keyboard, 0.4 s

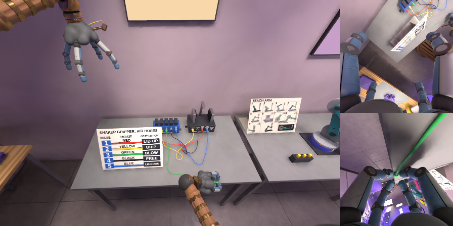R 298 960 353, 75 62 24, 43 -73 53, 28, tips 0 -25 179, 24 0 178, 0 23 179, -22 0 179. L -360 306 633, 0 100 0, 100 0 4, 195, tips 0 110 179, 110 0 179, 0 -110 179, -110 0 179. Base. Camera 982, 0 69 72, 100 0 0

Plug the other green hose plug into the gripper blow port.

R> d3 e1 z2 index 1 0 0 middle 0 1 0 ring -3 0 0
